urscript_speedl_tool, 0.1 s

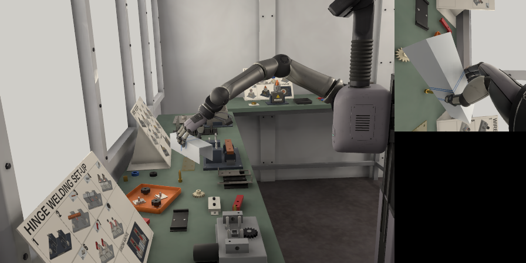R -46 375 1288, -24 91 35, -83 0 -56, 50, tips 13 7 104, 17 70 105, 3 70 105, -10 70 102. Base. Camera 1403, -1 25 97, 100 5 0

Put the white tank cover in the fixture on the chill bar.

speedl(in_tool([-0.014, -0.027, 0.007, 0.02, 0.01, 0.04]), a=5)
rq_move(143)
set_thumb([0.000, 0.000, 0.000])
set_index([0.000, 0.000, 0.000])
set_middle([0.000, 0.000, 0.000])
set_ring([0.000, 0.000, 0.000])
set_base([0.000, 0.000, 0.00])
